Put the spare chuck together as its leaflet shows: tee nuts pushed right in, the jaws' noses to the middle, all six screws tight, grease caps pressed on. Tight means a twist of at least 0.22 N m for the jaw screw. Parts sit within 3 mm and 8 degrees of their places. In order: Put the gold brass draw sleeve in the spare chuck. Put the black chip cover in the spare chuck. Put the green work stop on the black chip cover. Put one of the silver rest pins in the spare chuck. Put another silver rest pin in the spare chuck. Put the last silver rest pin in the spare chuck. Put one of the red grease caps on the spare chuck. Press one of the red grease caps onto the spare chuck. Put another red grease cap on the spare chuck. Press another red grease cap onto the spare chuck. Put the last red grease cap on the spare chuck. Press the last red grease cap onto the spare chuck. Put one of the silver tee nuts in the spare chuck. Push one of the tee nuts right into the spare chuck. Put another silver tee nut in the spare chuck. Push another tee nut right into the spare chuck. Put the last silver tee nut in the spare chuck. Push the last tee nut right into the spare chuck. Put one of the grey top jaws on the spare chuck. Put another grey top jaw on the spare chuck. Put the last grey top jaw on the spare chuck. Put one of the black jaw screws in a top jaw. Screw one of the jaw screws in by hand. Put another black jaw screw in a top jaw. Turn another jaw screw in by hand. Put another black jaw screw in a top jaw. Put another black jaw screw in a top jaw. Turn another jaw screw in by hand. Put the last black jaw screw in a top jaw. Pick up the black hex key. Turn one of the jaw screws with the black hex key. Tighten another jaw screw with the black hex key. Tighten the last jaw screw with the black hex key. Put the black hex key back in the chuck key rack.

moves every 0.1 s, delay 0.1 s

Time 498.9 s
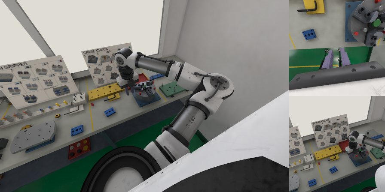C549 R477609356499600501581500559023e556556310 E474549

hold
hold
R496502501501497500500
R491503501503494499503
R486506502504490499500
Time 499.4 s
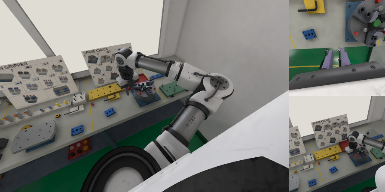C549 R476610356499600502579500561023e555557311 E474549

R483507504505487499500
R482508504506485498500
R481508504506485498494
R480508503506485499500
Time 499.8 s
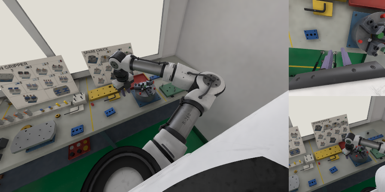C549 R469613358500600509566493575026e550558315 E474549

R480508503506485499500e489499509
R480507503506485498504
R480507504506486499500
R480507504506486499500
